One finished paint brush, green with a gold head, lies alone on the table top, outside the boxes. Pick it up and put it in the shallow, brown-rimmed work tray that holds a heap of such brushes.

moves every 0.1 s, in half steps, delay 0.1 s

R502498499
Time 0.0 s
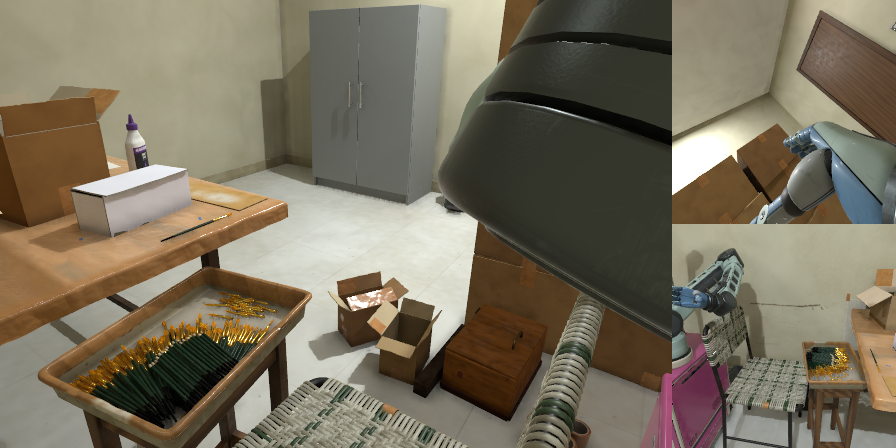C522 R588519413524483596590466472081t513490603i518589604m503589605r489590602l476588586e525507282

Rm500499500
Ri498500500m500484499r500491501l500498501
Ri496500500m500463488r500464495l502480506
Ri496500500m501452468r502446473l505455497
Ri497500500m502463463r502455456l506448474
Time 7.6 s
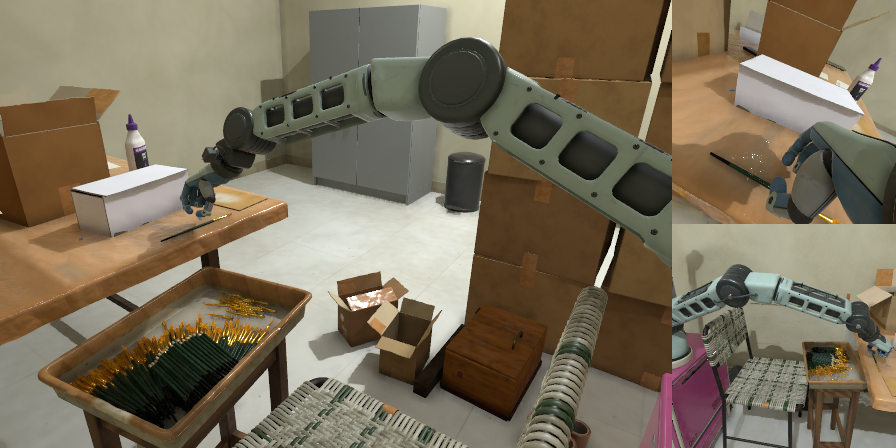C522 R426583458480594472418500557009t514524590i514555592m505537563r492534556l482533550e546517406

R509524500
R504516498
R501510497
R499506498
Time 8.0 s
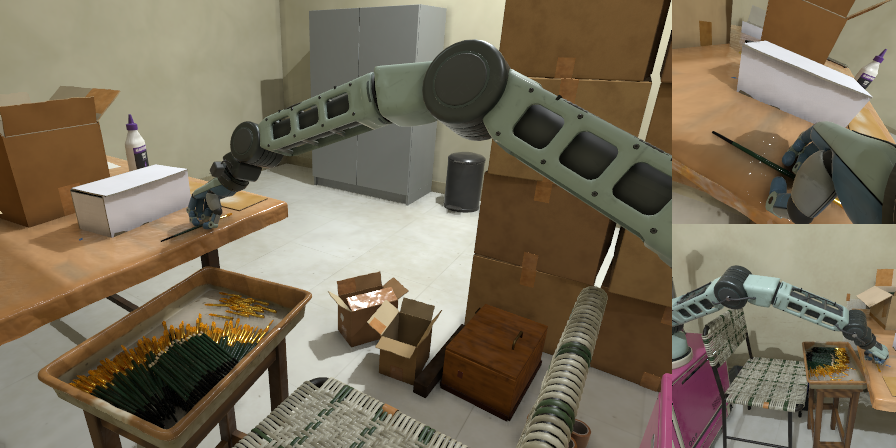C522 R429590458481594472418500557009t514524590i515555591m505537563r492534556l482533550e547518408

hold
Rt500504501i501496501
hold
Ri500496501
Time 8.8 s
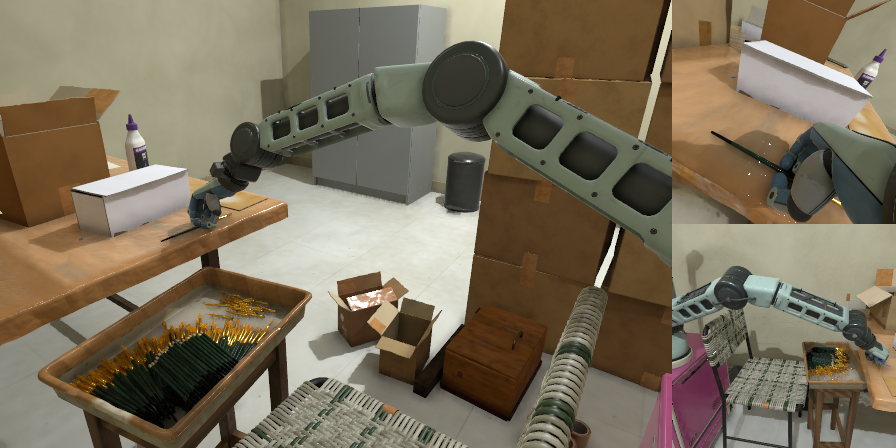C522 R429590459481594472418500557001t515529590i515548591m505537563r492534556l482533550e547518408

Ri500496500
Rt500502500i500499499m500500499l500500499
Rt500506499i501497498m500500497r500500498l500500498
R503502497t500509497i501495496l501500498
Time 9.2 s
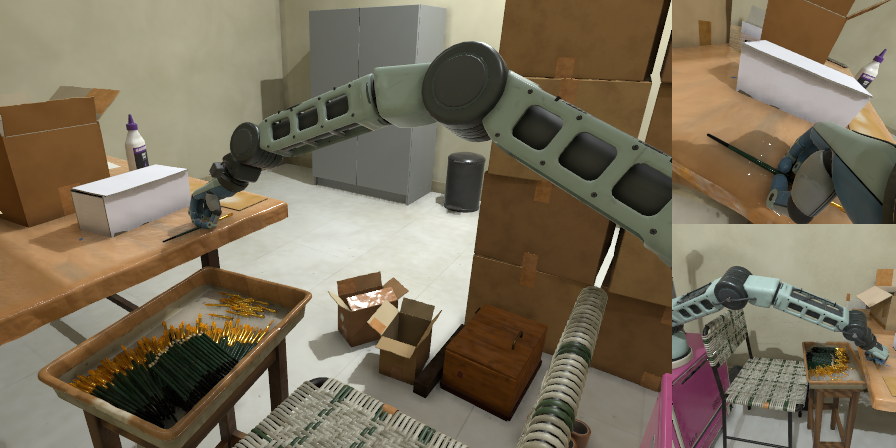C522 R429590459480594472418500557001t515527589i516544591m505537563r492534556l482533550e547518408

R501494497t500506498i501496498m500500497r500500497l501500498
R501486497t500504499m500500497l501500498
R499476498t500505499i501495498r500500498
R501472497t500503499i500496498m500500497r500500498l500500498
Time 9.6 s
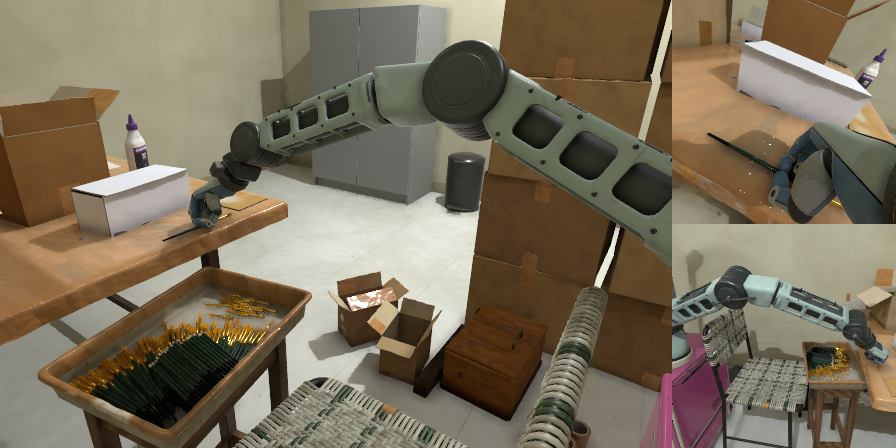C522 R429589458481594472418500557000t515530589i516544591m506537559r492534553l483533548e547518408

R501466497i500497499r500500498l500500498
R501462497m500500498r500500498
R501464493t500503499r500501498l500501499
R502466490l500501499
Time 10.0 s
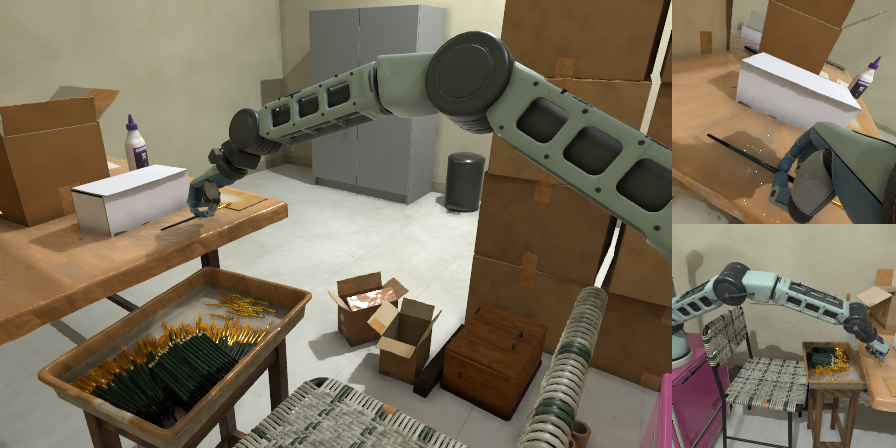C522 R429584458481594472418500557000t515530590i516544591m506537556r492534551l482533546e548515406

R504470489
R504478489
hold
R501494497
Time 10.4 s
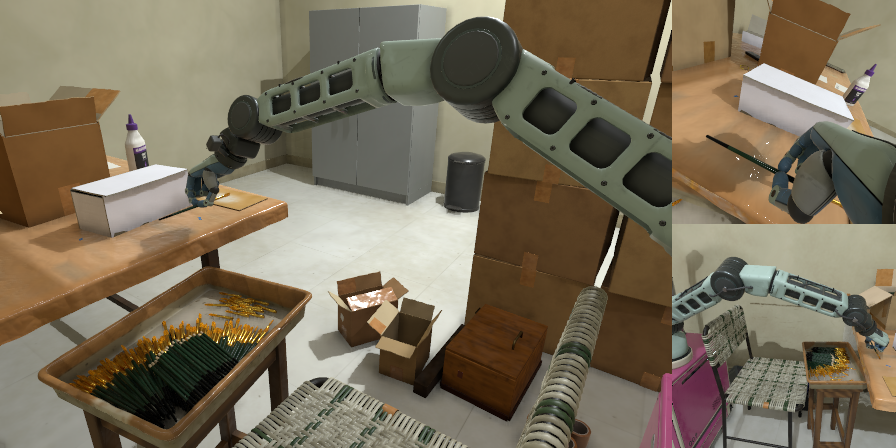C522 R429577456481594472418500557000t515530590i516544591m506537555r492535549l482534545e549511405

hold
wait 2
R503496488
R506494475
R510494458
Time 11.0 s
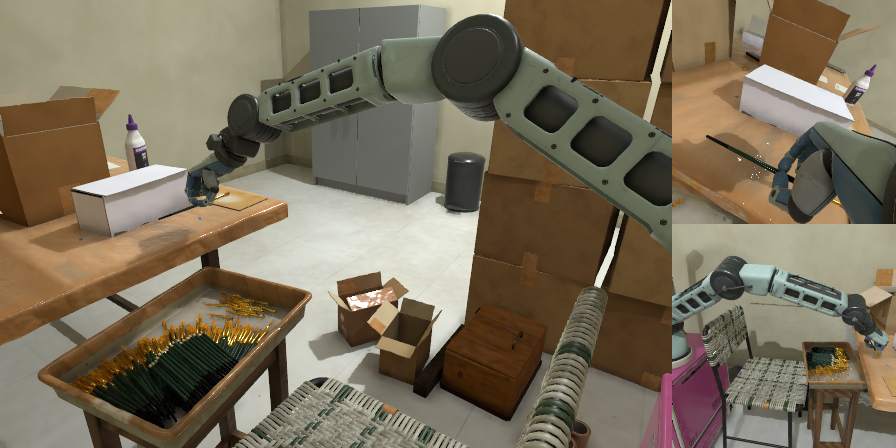C522 R429577455481594472418500557000t515530590i516544591m506537555r492535549l482534545e549510404

R514496443
R517494426500498500500
R520496414
R521502405500496500500
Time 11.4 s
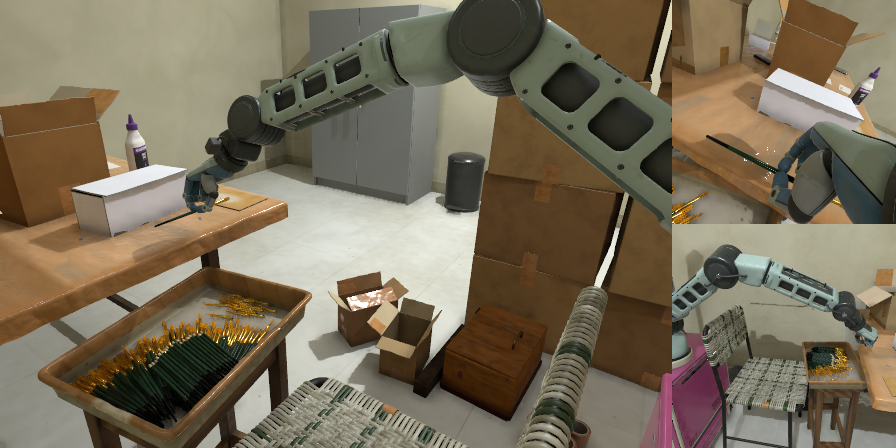C522 R432577444481594472417500556000t515530590i516544591m506537555r492535549l482534545e553500400

R521506405500494500500
R522514404500494500500
R521522407500494500500
R520534409497492499500
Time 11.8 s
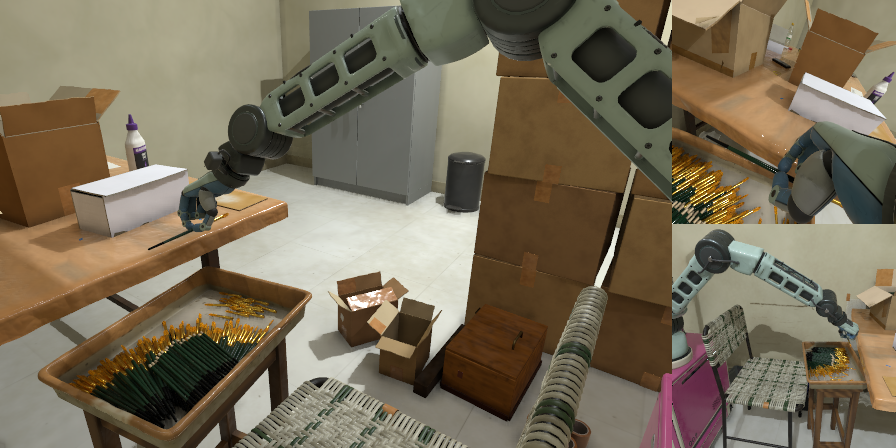C522 R437579424482594472416500554000t515530590i516544591m506537555r492535549l482534545e557489392

R518544419499492498500
R517558431500494500500
R514570439500496500500
R511582456500496500500
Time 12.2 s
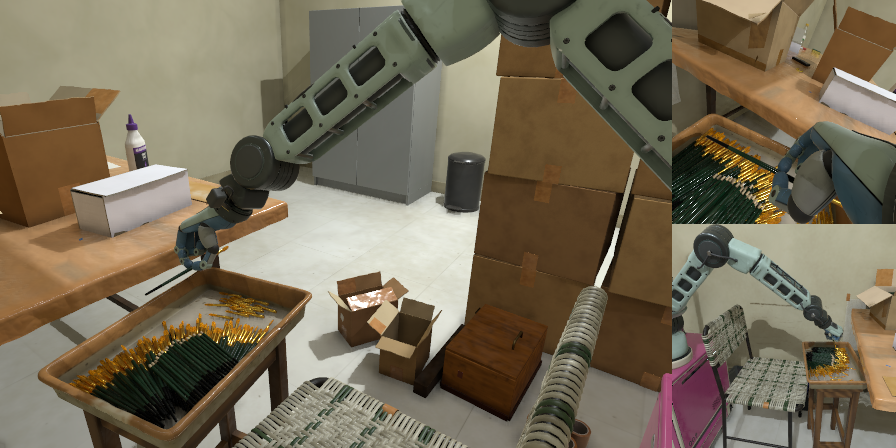C522 R441589406483594470413500549000t515530590i516544591m506537555r492535549l482534545e556487389

R507584468
R507580481
R503568488
R502552495
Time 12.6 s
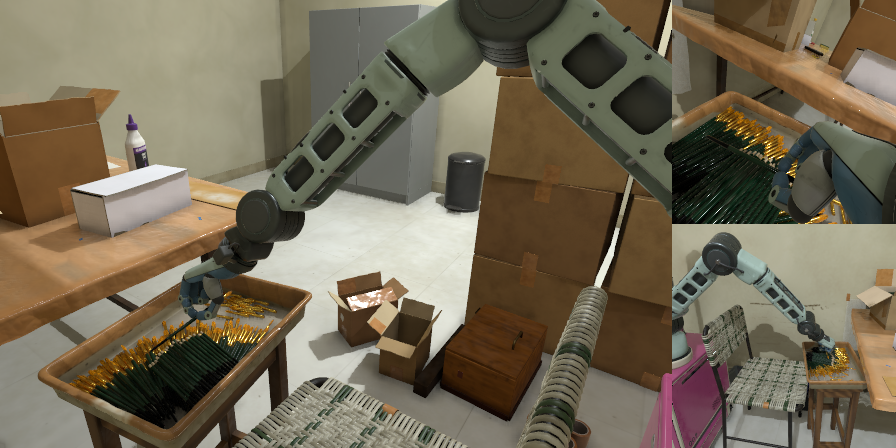C522 R443607399484594470412500548000t515530590i516544591m506537555r492535549l482534545e551494391

R501536497
R502520499
R502510499
hold
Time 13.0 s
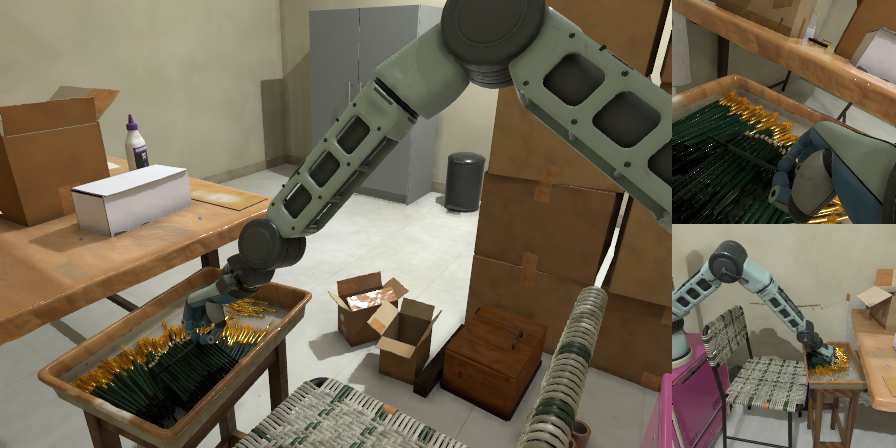C522 R443616398484594470412500548000t515530590i516544591m506537555r492535549l482534545e548499394

hold
hold
Rt500501500i500498499
Rt500499500i500499500
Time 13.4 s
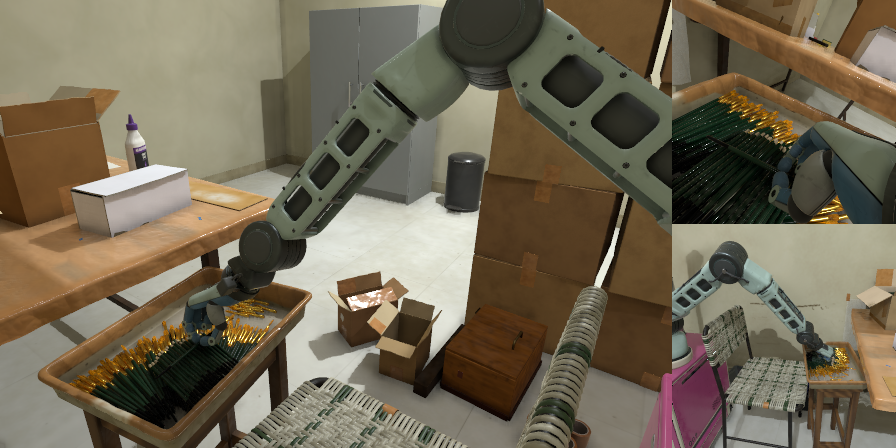C522 R443617398484594470412500548000t515530590i516544591m506537555r492535549l482534545e548499394

Rt500498500i500502500
Rt500497500i500503500
Rt500496500i499506500
Rt500495500i499510500m500500502r500500502l500500501
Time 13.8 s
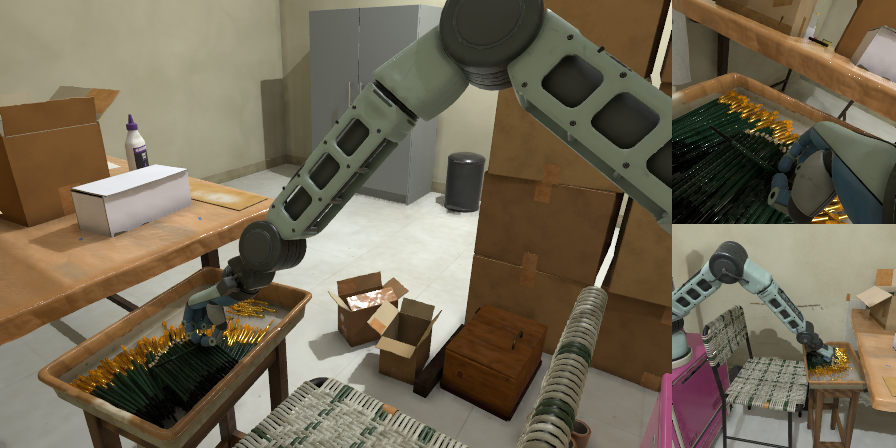C522 R443617398484594470412500548001t515528590i516546592m506537555r492535549l482534545e548499394

Rt500497500m500500505
Rm500500505l501498503
Rm500500505r500500502
Rl500498503
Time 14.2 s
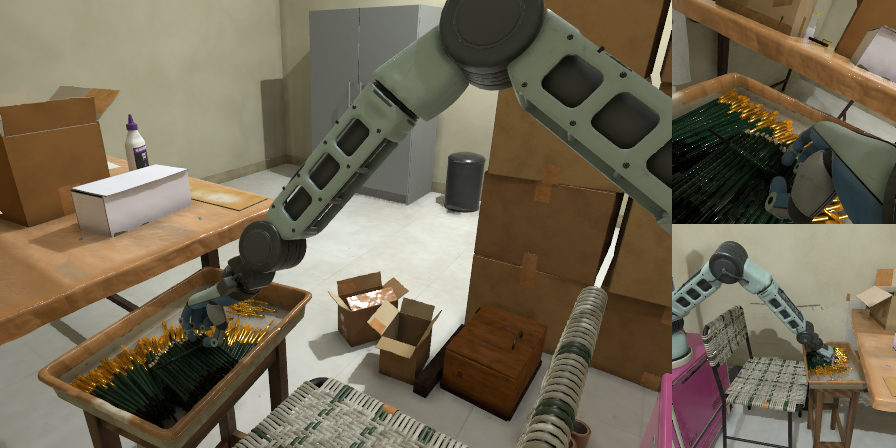C522 R443617398484594470412500548009t515524590i515555591m506537560r492535551l482533546e548499394

R499490498r500500502
R499478498l500500501
R504458498502502505500t499491501i499509500r500500502l500501501
R509438496507506515500t497486501i498514500
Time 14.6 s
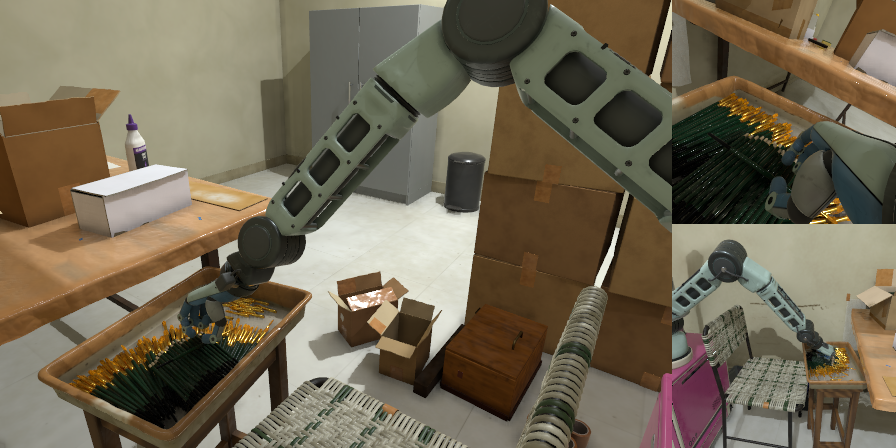C522 R443614398483594470412500548009t515524590i515555592m506537562r492534553l482532549e548498393

R513424494512510521500t499493501i499507500
R517416490514512527500t499491501i499510502r500499501l500500501
R523418487515512528500t500489507i499514511e536440458
R527428488514510527500t500484512i499522512e530448460
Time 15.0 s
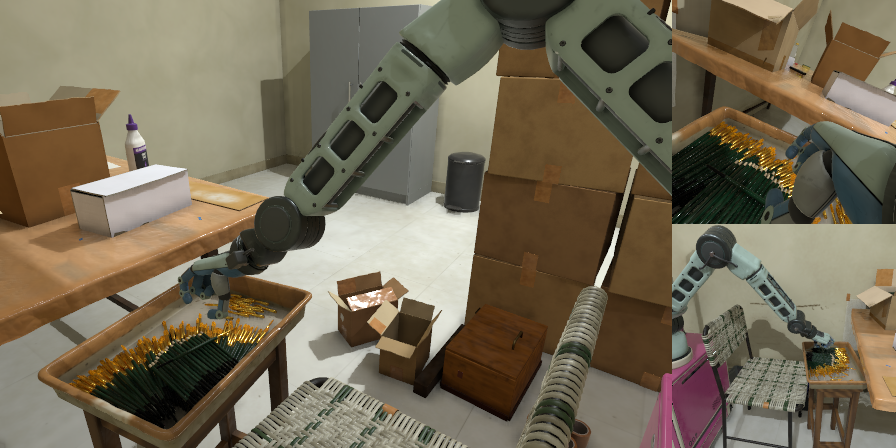C522 R445598397466592480418481553028t513512592i513568593m506537562r492534555l482532550e555487388

R525444487512508521500t501480510i500518508e526462471
R520462491508506514500t502485506
R513478494506504508500t500492501
hold
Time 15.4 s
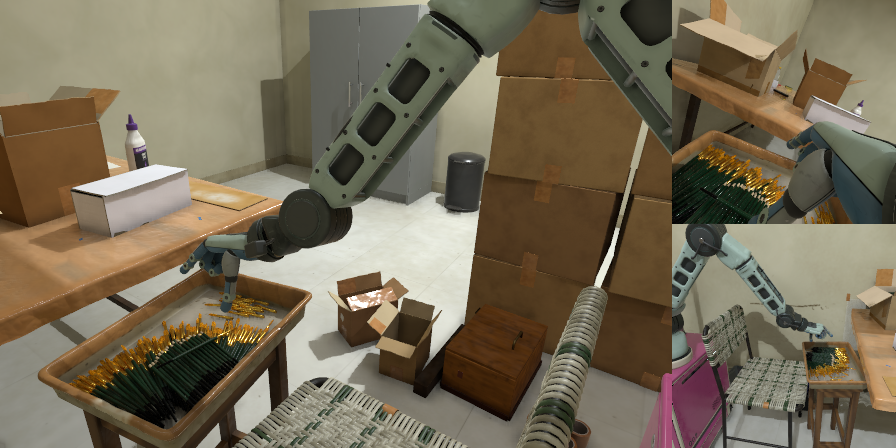C522 R450587395453588490424466555060t514490603i513590604m506537562r492533555l482532550e561478381

Rt499500500
hold
hold
hold
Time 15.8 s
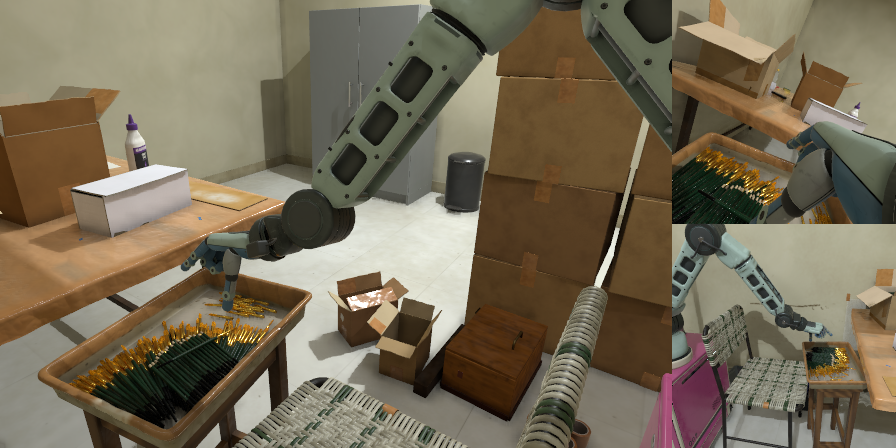C522 R450587395452587490425465556061t513490603i513589604m506537562r492533555l482532550e561477380

hold
R499498498
hold
hold
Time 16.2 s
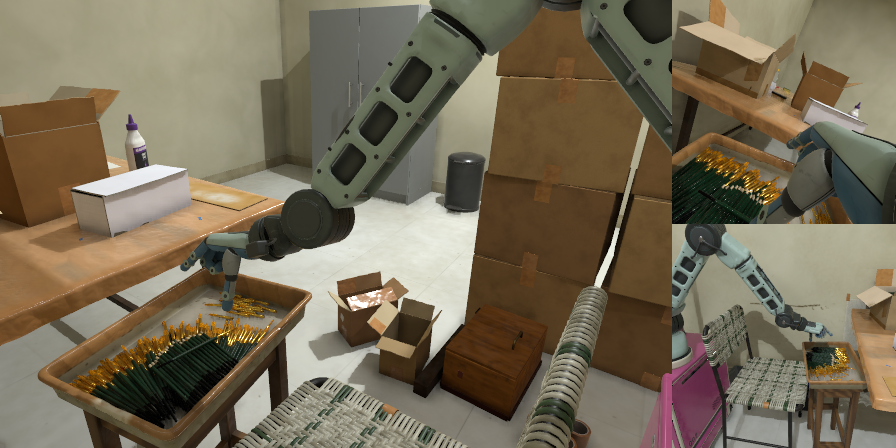C522 R450587395452587490425465556061t513490603i513589604m506537562r492533555l482532550e561477380

hold
hold
hold
hold
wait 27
done
